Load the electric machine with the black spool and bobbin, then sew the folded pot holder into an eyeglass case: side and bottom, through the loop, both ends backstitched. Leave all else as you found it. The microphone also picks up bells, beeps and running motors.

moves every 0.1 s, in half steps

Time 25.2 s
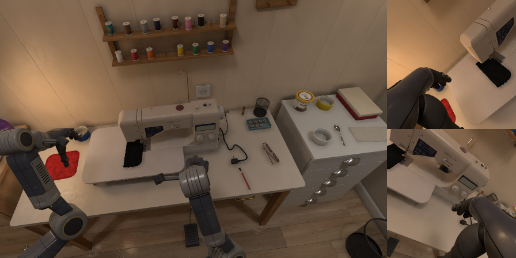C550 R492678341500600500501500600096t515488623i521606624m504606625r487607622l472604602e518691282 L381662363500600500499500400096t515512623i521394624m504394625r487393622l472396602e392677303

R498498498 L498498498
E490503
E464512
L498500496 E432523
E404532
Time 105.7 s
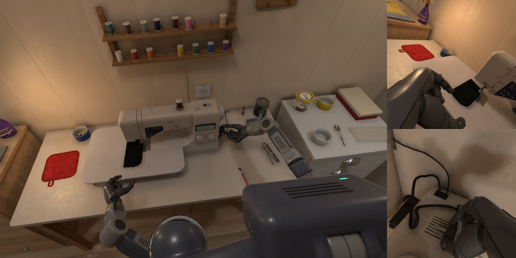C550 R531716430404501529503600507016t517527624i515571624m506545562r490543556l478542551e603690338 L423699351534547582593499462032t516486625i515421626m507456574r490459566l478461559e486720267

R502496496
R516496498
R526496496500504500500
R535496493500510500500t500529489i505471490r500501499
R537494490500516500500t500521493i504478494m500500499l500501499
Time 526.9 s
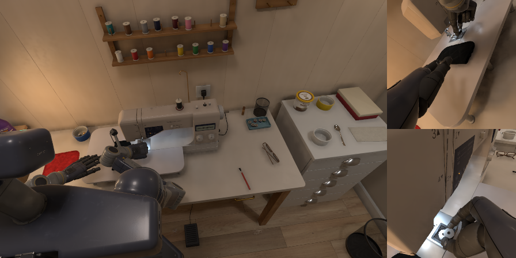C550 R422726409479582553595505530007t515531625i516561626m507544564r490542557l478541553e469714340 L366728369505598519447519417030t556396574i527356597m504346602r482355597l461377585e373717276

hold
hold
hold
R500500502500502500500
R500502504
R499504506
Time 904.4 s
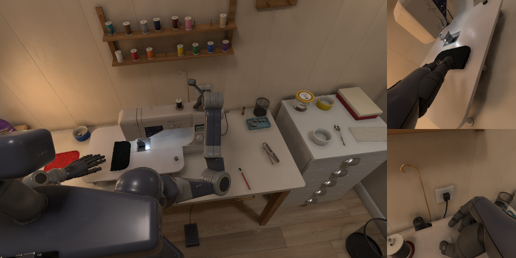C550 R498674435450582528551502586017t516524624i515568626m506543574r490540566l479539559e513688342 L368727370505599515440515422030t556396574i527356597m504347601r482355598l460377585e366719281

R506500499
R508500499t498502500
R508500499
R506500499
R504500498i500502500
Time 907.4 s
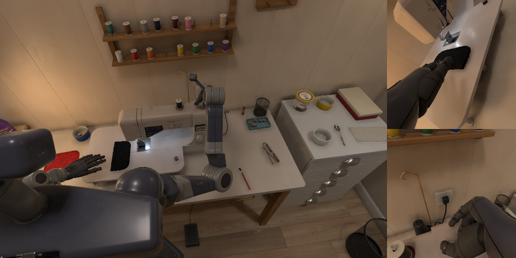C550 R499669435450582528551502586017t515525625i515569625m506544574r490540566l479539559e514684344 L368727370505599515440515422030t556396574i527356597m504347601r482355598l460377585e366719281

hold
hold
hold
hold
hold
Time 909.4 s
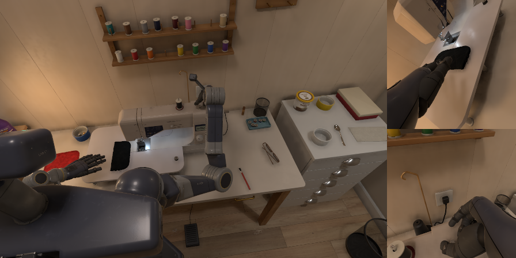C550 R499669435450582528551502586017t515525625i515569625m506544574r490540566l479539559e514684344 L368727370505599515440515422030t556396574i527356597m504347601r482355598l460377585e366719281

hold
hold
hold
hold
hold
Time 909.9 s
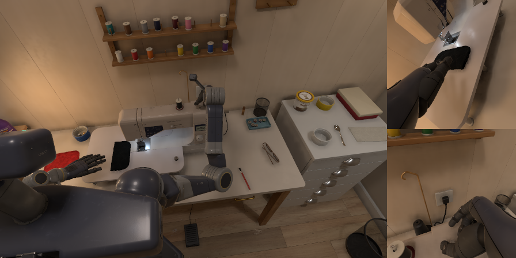C550 R499669435450582528551502586017t515525625i515569625m506544574r490540566l479539559e514684344 L368727370505599515440515422030t556396574i527356597m504347601r482355598l460377585e366719281

hold
hold
hold
hold
hold
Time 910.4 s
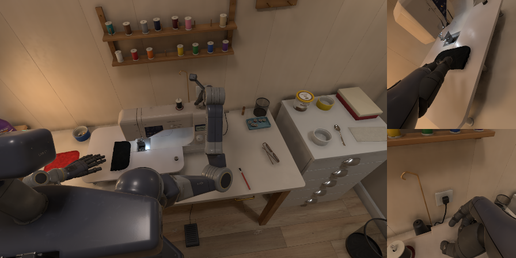C550 R499669435450582528551502586017t515525625i515569625m506544574r490540566l479539559e514684344 L368727370505599515440515422030t556396574i527356597m504347601r482355598l460377585e366719281

hold
hold
hold
hold
hold
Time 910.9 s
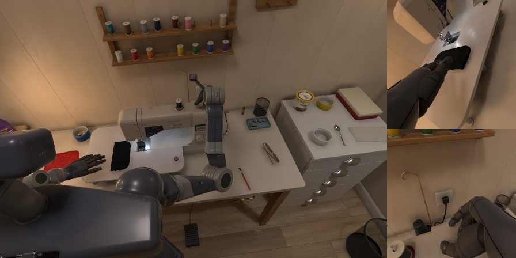C550 R499669435450582528551502586017t515525625i515569625m506544574r490540566l479539559e514684344 L368727370505599515440515422030t556396574i527356597m504347601r482355598l460377585e366719281

hold
hold
hold
hold
hold
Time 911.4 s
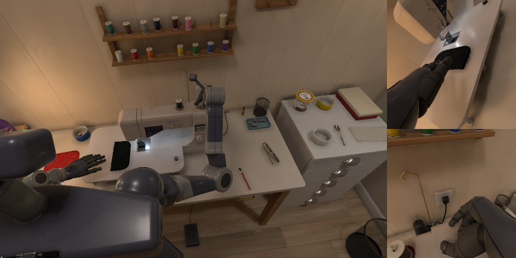C550 R499669435450582528551502586017t515525625i515569625m506544574r490540566l479539559e514684344 L368727370505599515440515422030t556396574i527356597m504347601r482355598l460377585e366719281

hold
hold
hold
hold
hold
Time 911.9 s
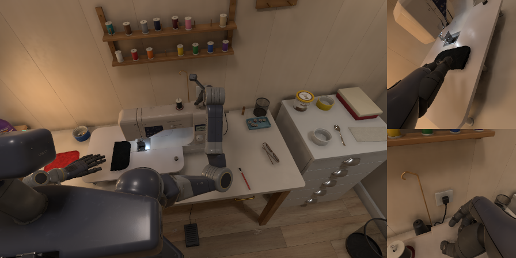C550 R499669435450582528551502586017t515525625i515569625m506544574r490540566l479539559e514684344 L368727370505599515440515422030t556396574i527356597m504347601r482355598l460377585e366719281

hold
hold
hold
hold
hold
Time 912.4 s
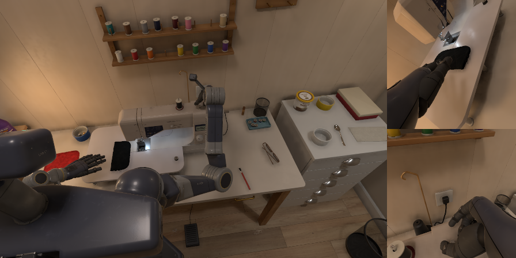C550 R499669435450582528551502586017t515525625i515569625m506544574r490540566l479539559e514684344 L368727370505599515440515422030t556396574i527356597m504347601r482355598l460377585e366719281

hold
hold
hold
hold
hold
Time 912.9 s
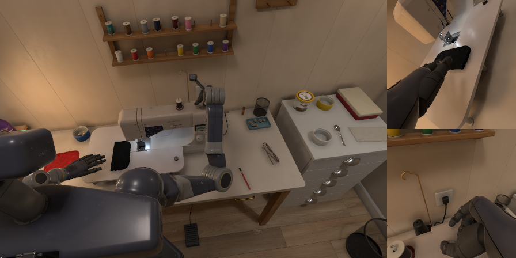C550 R499669435450582528551502586017t515525625i515569625m506544574r490540566l479539559e514684344 L368727370505599515440515422030t556396574i527356597m504347601r482355598l460377585e366719281

hold
hold
hold
hold
hold
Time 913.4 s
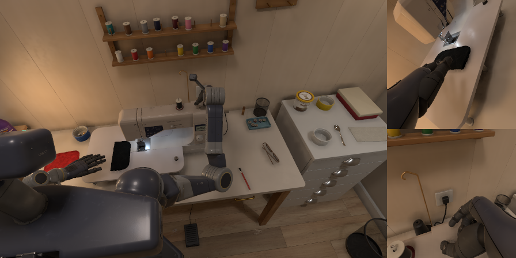C550 R499669435450582528551502586017t515525625i515569625m506544574r490540566l479539559e514684344 L368727370505599515440515422030t556396574i527356597m504347601r482355598l460377585e366719281

hold
hold
hold
hold
hold
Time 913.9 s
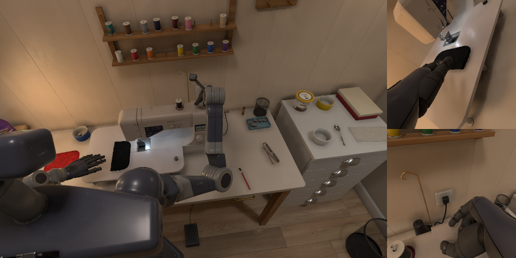C550 R499669435450582528551502586017t515525625i515569625m506544574r490540566l479539559e514684344 L368727370505599515440515422030t556396574i527356597m504347601r482355598l460377585e366719281

hold
hold
hold
hold
hold
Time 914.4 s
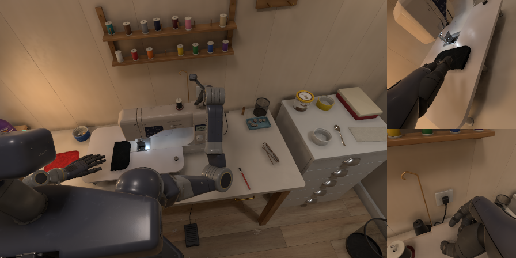C550 R499669435450582528551502586017t515525625i515569625m506544574r490540566l479539559e514684344 L368727370505599515440515422030t556396574i527356597m504347601r482355598l460377585e366719281

hold
hold
hold
hold
hold
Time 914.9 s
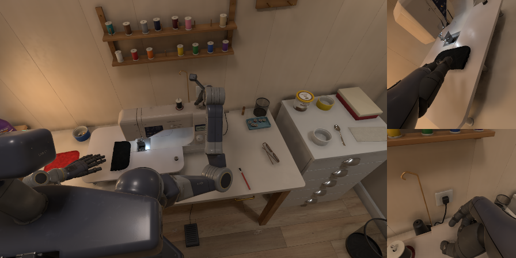C550 R499669435450582528551502586017t515525625i515569625m506544574r490540566l479539559e514684344 L368727370505599515440515422030t556396574i527356597m504347601r482355598l460377585e366719281

hold
hold
hold
hold
hold
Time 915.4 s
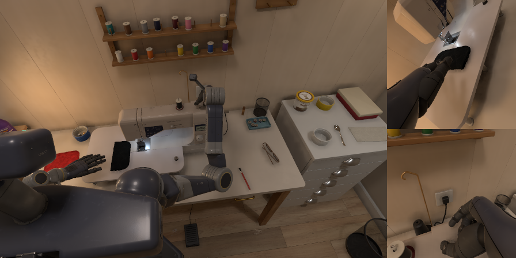C550 R499669435450582528551502586017t515525625i515569625m506544574r490540566l479539559e514684344 L368727370505599515440515422030t556396574i527356597m504347601r482355598l460377585e366719281

hold
hold
hold
hold
hold
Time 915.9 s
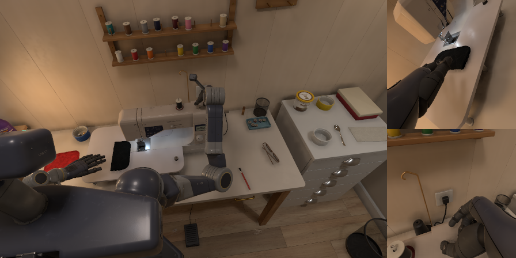C550 R499669435450582528551502586017t515525625i515569625m506544574r490540566l479539559e514684344 L368727370505599515440515422030t556396574i527356597m504347601r482355598l460377585e366719281

hold
hold
hold
hold
hold
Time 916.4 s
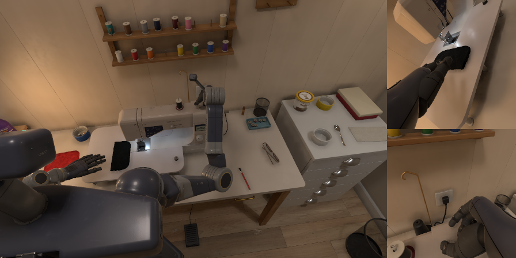C550 R499669435450582528551502586017t515525625i515569625m506544574r490540566l479539559e514684344 L368727370505599515440515422030t556396574i527356597m504347601r482355598l460377585e366719281

hold
hold
hold
hold
hold
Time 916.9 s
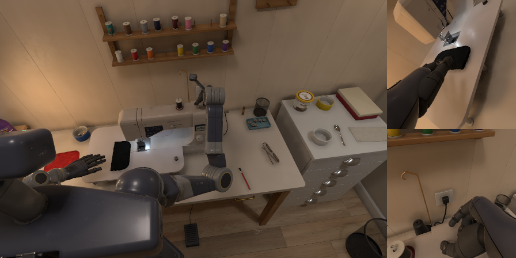C550 R499669435450582528551502586017t515525625i515569625m506544574r490540566l479539559e514684344 L368727370505599515440515422030t556396574i527356597m504347601r482355598l460377585e366719281

hold
hold
hold
hold
hold
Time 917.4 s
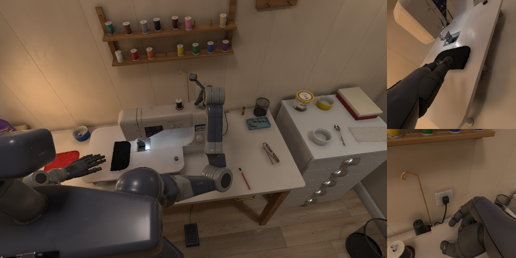C550 R499669435450582528551502586017t515525625i515569625m506544574r490540566l479539559e514684344 L368727370505599515440515422030t556396574i527356597m504347601r482355598l460377585e366719281

hold
hold
hold
hold
hold
